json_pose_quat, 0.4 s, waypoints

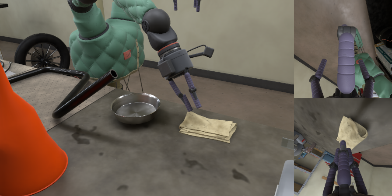R 783 -543 973, 56 -17 -81, -70 42 -58, 18. L 540 -55 1126, 0 0 -100, 0 -100 0, 102. Camera 1027 -1122 1323, -50 73 -46, 84 54 -5
{"right": {"position": [0.783, -0.543, 0.973], "rotation": [0.208, -0.487, 0.817, -0.229], "gripper": 0.018}, "left": {"position": [0.540, -0.055, 1.126], "rotation": [0.001, -1.000, 0.000, 0.001], "gripper": 0.102}}

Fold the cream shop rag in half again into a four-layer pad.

{"right": {"position": [0.774, -0.539, 0.976], "rotation": [0.130, -0.499, 0.830, -0.212], "gripper": 0.014}}
